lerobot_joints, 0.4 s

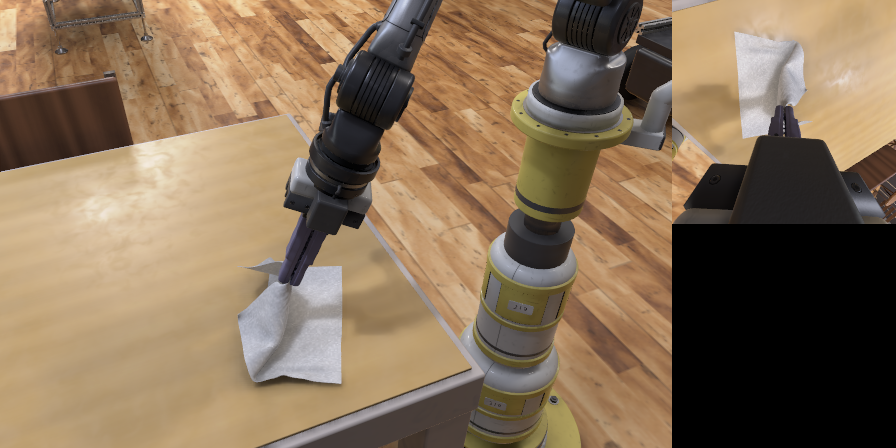R joints 22 30 19 93 -34 27 -16, 452 -253 847, 14 -34 -93, 35 -86 36, 2. Camera 891 -15 1312, -72 -30 -62, -38 92 -1
{"j1.pos": 22.4, "j2.pos": 30.3, "j3.pos": 18.5, "j4.pos": 92.8, "j5.pos": -34.3, "j6.pos": 27.2, "j7.pos": -15.5, "grip.pos": 2}

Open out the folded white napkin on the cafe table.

{"j1.pos": 14.0, "j2.pos": 20.7, "j3.pos": 40.0, "j4.pos": 91.5, "j5.pos": -70.7, "j6.pos": 25.3, "j7.pos": 28.2, "grip.pos": 0}
